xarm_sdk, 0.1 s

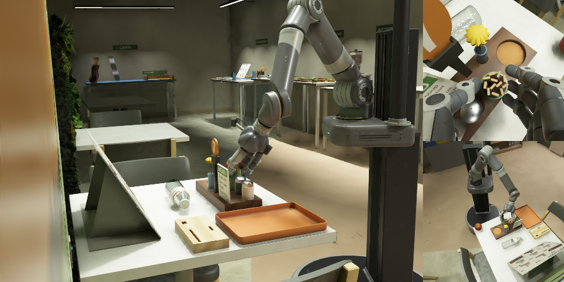R 516 282 834, 49 -29 -82, -48 -87 2, 43, tips 0 -33 176, 30 28 177, 0 33 178, -30 29 178. Base. Camera 482 1779 1214, 7 -98 -18, -100 -7 -3
arm.set_servo_cartesian([516.4, 281.7, 834.0, 178.9, -34.9, -28.4])
arm.set_gripper_position(240)
arm.move_thumb(0.0, -33.3, 176.1)
arm.move_index(30.3, 28.4, 177.4)
arm.move_middle(0.0, 32.9, 178.5)
arm.move_ring(-30.3, 28.7, 177.7)
base.move(0.0, 0.0, 0.0)

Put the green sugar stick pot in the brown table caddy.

arm.set_servo_cartesian([516.4, 280.9, 821.9, 178.9, -35.0, -28.4])
arm.set_gripper_position(158)
arm.move_thumb(0.0, -28.4, 175.1)
arm.move_index(30.3, 28.5, 177.3)
arm.move_middle(0.0, 26.9, 177.5)
arm.move_ring(-30.3, 29.1, 177.6)
base.move(-0.1, 0.0, 0.0)
